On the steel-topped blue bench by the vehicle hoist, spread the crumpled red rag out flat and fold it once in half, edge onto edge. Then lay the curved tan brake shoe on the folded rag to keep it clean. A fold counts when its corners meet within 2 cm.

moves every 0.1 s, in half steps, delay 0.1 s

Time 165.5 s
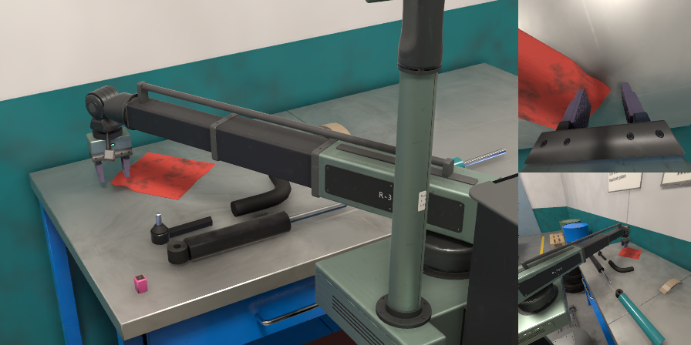C527 R405719676500600500406500466050e425670661

hold
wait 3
R500502500
R500504500
R500506500
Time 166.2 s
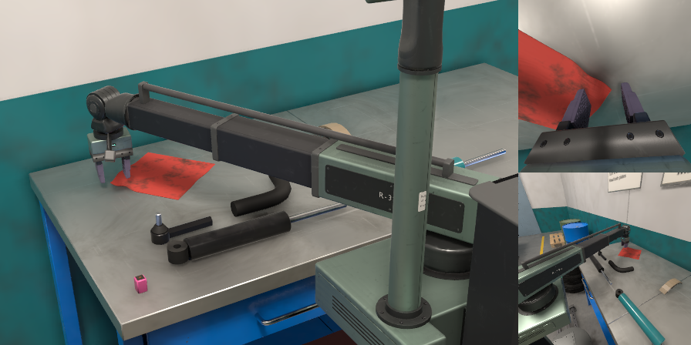C527 R405719676500600500406500467050e425670661

R500506500
R500506500
R500508500
R500510500
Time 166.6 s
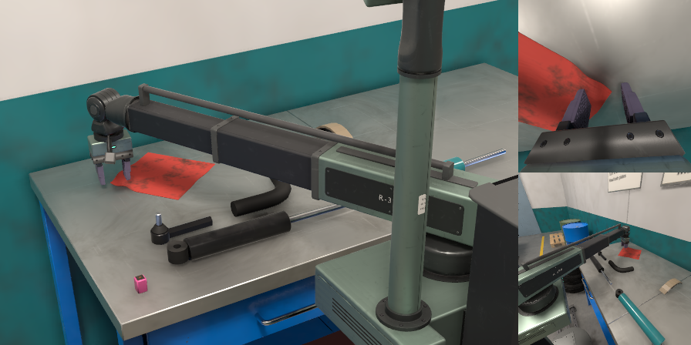C527 R405721676500600500406500467050e425672661

R500510500
R500508500
R500508500
R500510500
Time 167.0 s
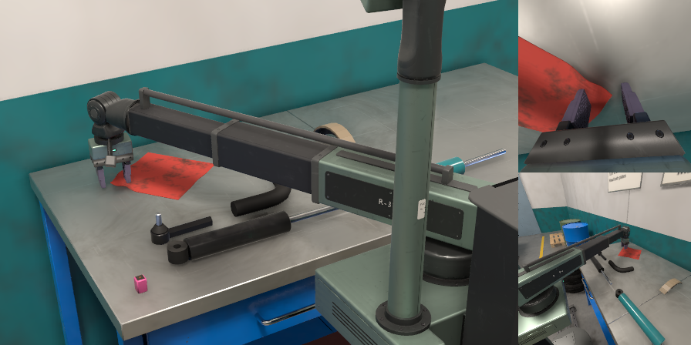C527 R405723676500600500406500467050e425674661

R500510500
R500508500
R497500501e502498501
R497500501
